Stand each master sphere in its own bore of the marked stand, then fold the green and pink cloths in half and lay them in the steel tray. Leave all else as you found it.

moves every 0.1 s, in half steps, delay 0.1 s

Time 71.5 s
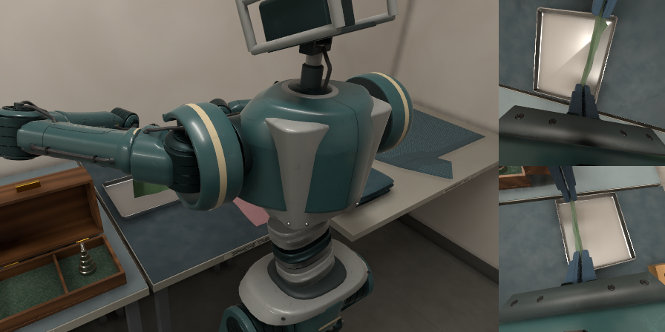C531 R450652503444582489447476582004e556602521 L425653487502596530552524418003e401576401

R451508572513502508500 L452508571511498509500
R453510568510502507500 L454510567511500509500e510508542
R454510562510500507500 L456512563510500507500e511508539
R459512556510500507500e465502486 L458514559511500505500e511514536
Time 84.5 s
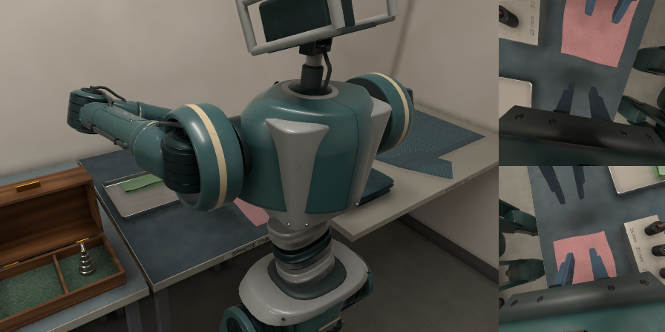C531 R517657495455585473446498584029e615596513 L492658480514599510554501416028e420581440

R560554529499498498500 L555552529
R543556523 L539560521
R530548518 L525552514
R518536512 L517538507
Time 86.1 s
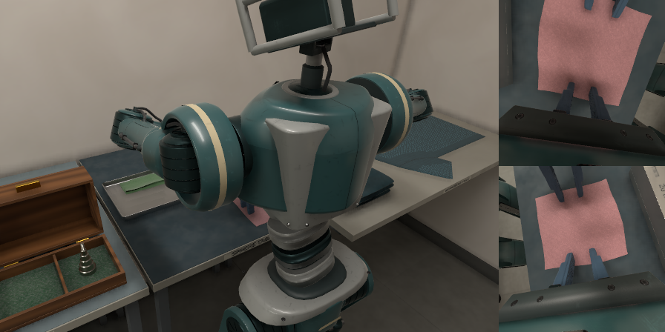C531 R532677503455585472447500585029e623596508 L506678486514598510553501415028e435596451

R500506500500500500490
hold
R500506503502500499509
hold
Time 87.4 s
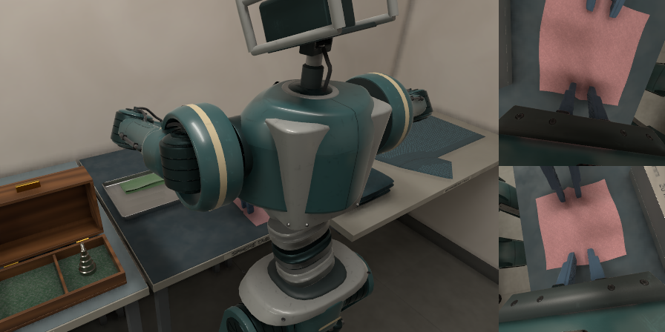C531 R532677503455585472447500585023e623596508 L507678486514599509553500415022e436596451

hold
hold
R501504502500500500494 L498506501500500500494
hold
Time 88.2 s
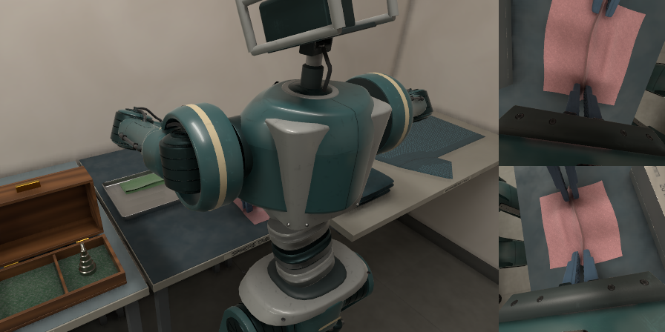C531 R532677503455584471447500585008e623596508 L507678487515598510553500415008e435596451

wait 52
R500502503 L499504498
R500500503
R498498501502500499495 L499502498498500501495
L499500498
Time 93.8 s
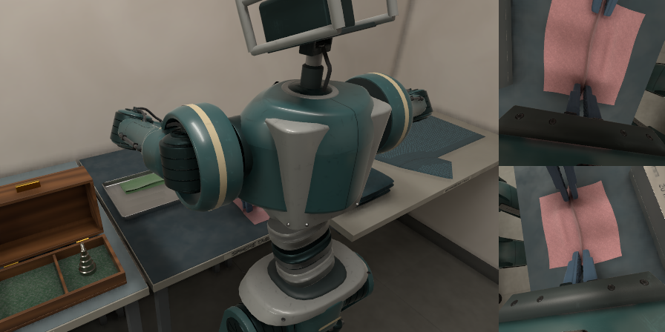C531 R532677503455585471447500585006e623596508 L507678486515598510553500415006e435596451

R500496500 L498496501
R500492500 L498494501
R500488500 L500488500
R500486500 L502484499
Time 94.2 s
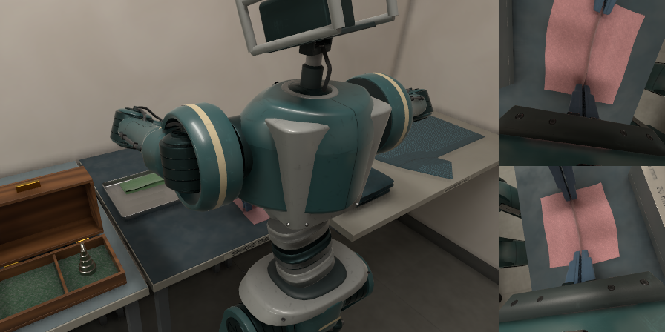C531 R532676503455585472446500584002e623595508 L506677486514599509553500415002e435596451

R500482500 L500480500
R500480500 L500480500
R500486500 L500488500
hold
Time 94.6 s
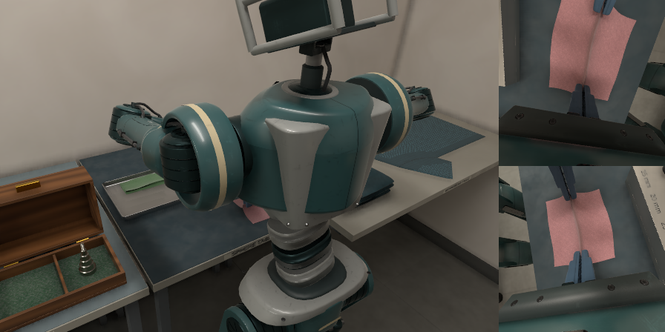C531 R532672503455585472446500584002e624594507 L506673486514599509553500415002e435593451

hold
hold
R500486500 L500484500
R502470499 L502468499
R502452499 L502454499
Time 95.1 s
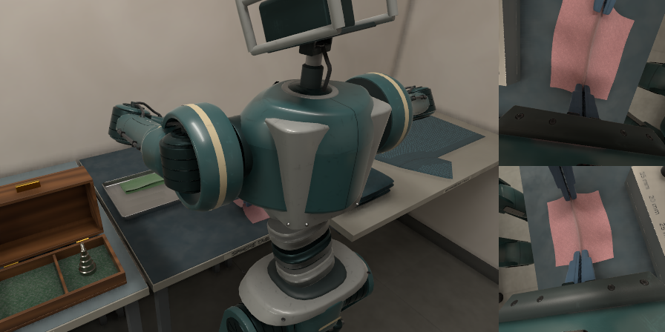C531 R532671503455585472447500584002e625593507 L506672486514599509553500415002e434593451

R499444498 L499446498e493466500
R490438493 L491438494e484454494
R481440487 L482440488
R473456482 L473458482
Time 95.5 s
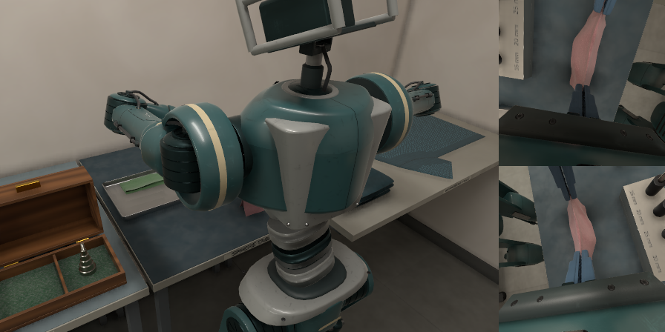C531 R532659502455585472447500585002e627589506 L506661486514599509553500415002e432585451

R465476478 L465480478
R457490474 L458492476
R449494473 L450496474
R444496469 L444496469
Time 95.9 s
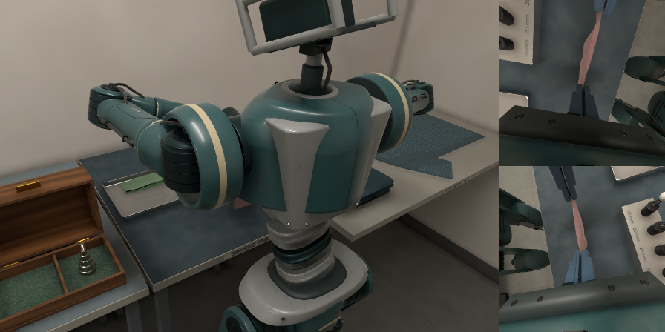C531 R526653499455585472447500585002e623591509 L500655482514599509553500415002e425581445

R438498468e441522535 L440498467
R438498468e436518534 L438498468
R438498471 L438498471
R440498471 L440498471
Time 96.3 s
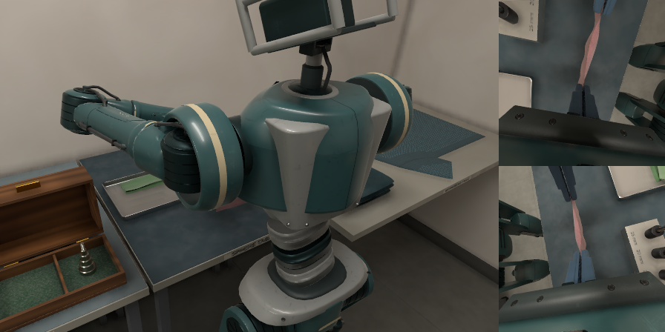C531 R514652492455585472446500584002e611595516 L488654476514599509553500415002e415579434

R443498472 L443498475
R441500473 L441500476
R439500477 L439502477
R439502480 L439502477
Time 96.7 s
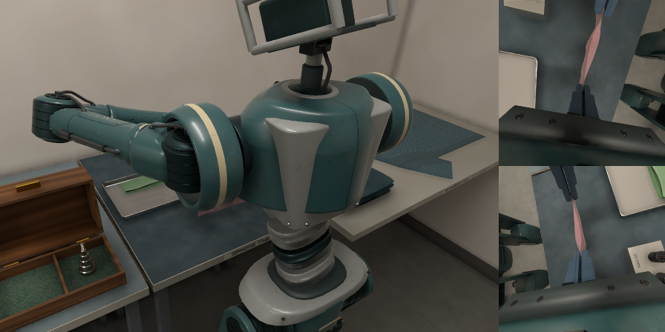C531 R499652485455585472446500584002e596600521 L473653470514599509553500415002e407578421

R437502481 L439502480e479492439
R438502482 L440504484e482490444
R438502485 L438504485
R440504491 L439502487
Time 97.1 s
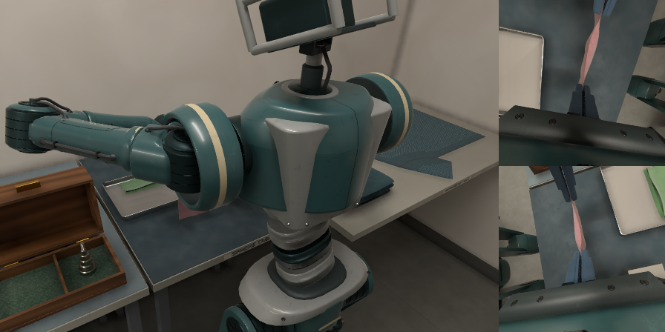C531 R486652481456585472446500584002e581603523 L460654465514599509553500415002e403577408

R440506496 L439502490
R441504503 L440502496
R443506506 L443506499
R448508510 L447512505
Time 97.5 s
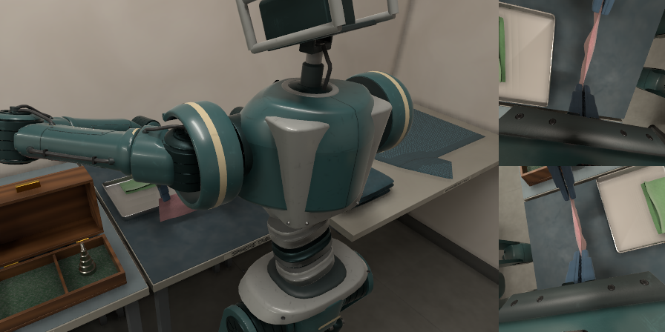C531 R473653481456585472446500584002e568605522 L447654463514599509553500415002e401577398

R453510514 L453516509
R465510513 L465512510
R477508509 L477508509
R489504505 L489504505
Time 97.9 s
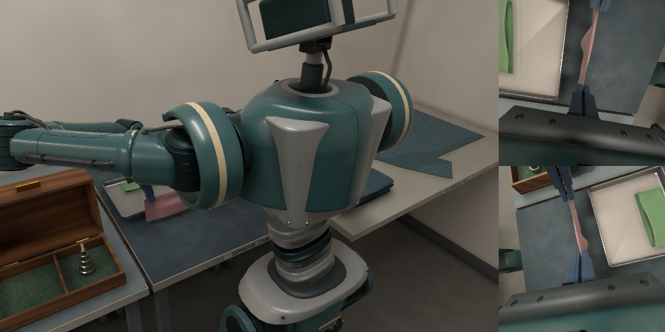C531 R463655483455585472446500584002e560606520 L438657465515599509553500415002e400578395

hold
hold
L500500500
hold
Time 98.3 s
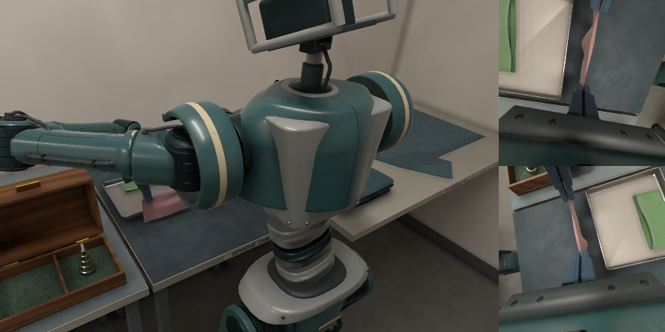C531 R462656484455585472446500584002e559606520 L436657466514599509553500415002e400578395

hold
hold
hold
hold
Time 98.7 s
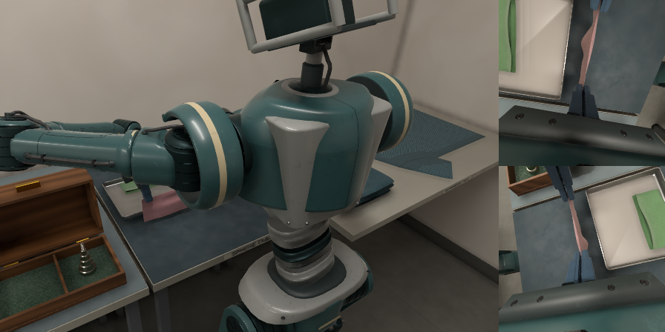C531 R462656484455585472446500584002e559606520 L436657466514599509553500415002e400578395

R496506508499500498500 L495506506499500498500
R490510514496500498500 L490510514496500498500
R486512522496500498500 L486512522496500498500
R482514527496500498500 L482514527496500498500
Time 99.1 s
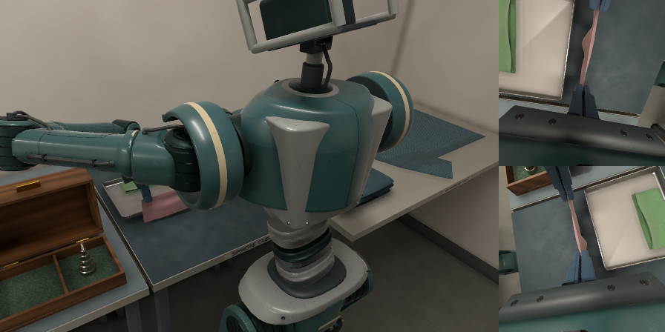C531 R461657485456585471446501584002e558607520 L435658467515599508553499415002e401579397

R480520531496500498500 L481518528496500498500
R479524532496502498500 L478522531496500498500
R479526532495502496500 L477526533495500496500
R479528532494500495500 L480530534494500495500
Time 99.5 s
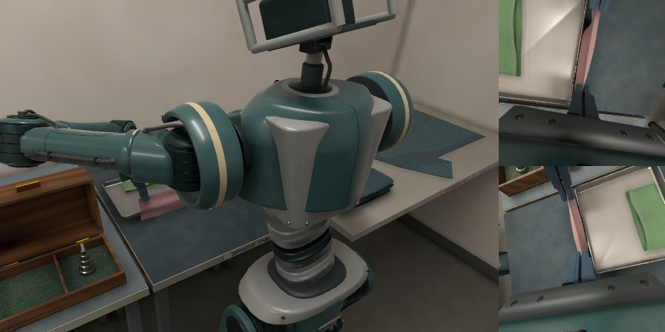C531 R457661491457585468447505585002e555608518 L431662473517598505553495415002e402581403

R477528533495500496500 L481530536495500496500e511512544
R477528533496500498500e473506490 L479528537496500498500
R478526535496500498500 L479524537496500498500
R478520535496500498500 L479522532496500498500
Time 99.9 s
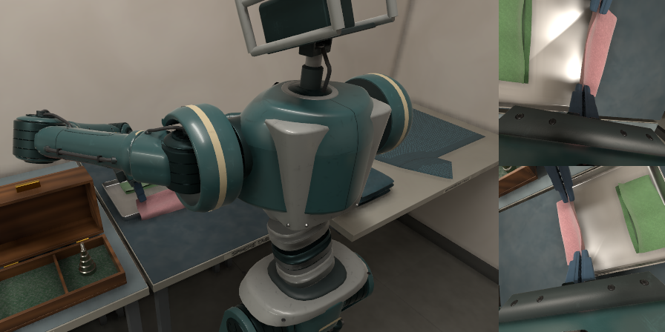C531 R452667498460584464447510584002e549611516 L427669481520598501553490416002e404584413

R479520532 L476520532496500498500
R479518529498500497500 L479516532
R481514528498500497500 L480514531496500498500
R482510527496500498500 L482514527496500498500
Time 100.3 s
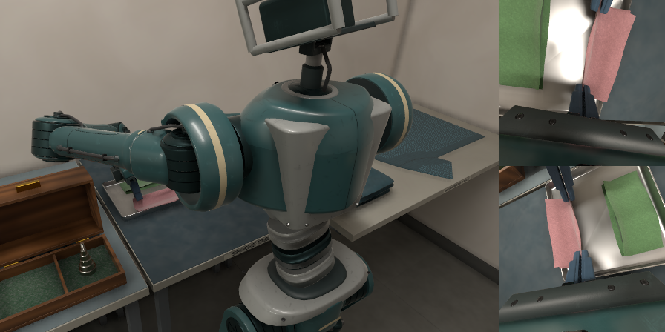C531 R448671505461584462447513584002e542611512 L423673488522598498553486416002e408588420

R484510526496502498500 L482512527496500498500
R485510523496502498500 L485510523
R487508519499500498500 L488508518
R490506514 L490506514
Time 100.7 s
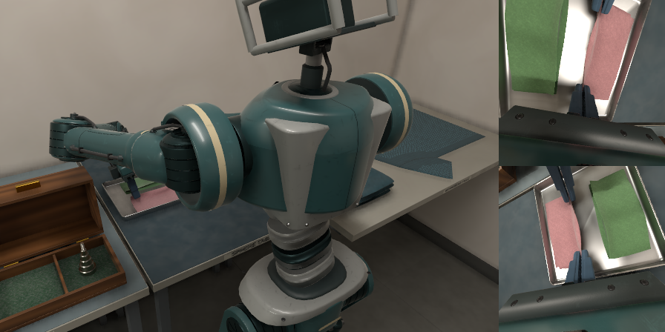C531 R444674511462583460448517584002e534610508 L419675494523597495552483416002e412592428

R493504510 L493504510500500500500
R494504509 L493504507
L496502505
hold
